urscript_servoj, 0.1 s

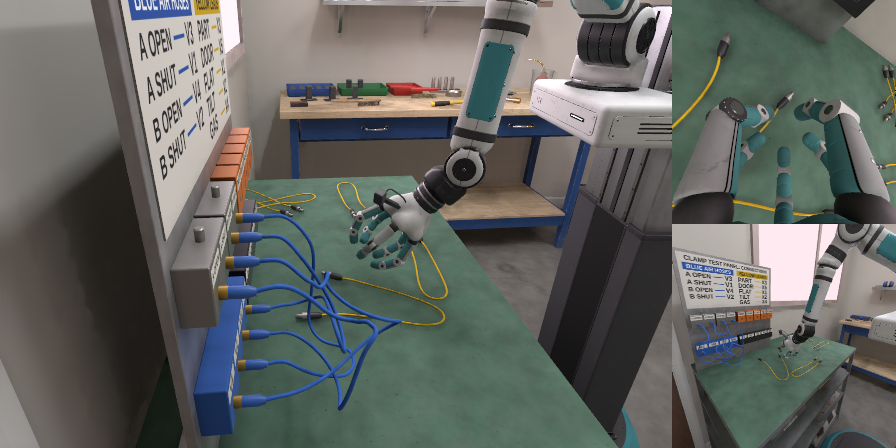R joints -36 54 114 55 -34 94, 576 229 80, 66 -9 -74, -37 -91 -21, 50, tips 0 -32 146, 32 -10 147, 19 26 146, -20 27 146, -31 -10 146. Torso joints 850. Base. Camera 638 1001 520, 1 -90 -45, -100 -1 1
servoj([-0.6239, 0.9348, 1.9967, 0.9681, -0.5977, 1.6356])
rq_move(175)
set_thumb([0.000, -0.032, 0.146])
set_index([0.032, -0.010, 0.147])
set_middle([0.019, 0.026, 0.146])
set_ring([-0.020, 0.027, 0.146])
set_little([-0.031, -0.010, 0.146])
set_torso([0.850])
set_base([0.000, 0.000, 0.0000])

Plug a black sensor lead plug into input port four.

servoj([-0.6216, 0.9497, 1.9683, 1.0130, -0.5940, 1.6092])
set_thumb([0.000, -0.033, 0.146])
set_index([0.031, -0.010, 0.147])
set_middle([0.019, 0.027, 0.146])
set_ring([-0.020, 0.026, 0.146])
set_little([-0.031, -0.011, 0.146])
set_base([0.000, 0.000, -0.0004])
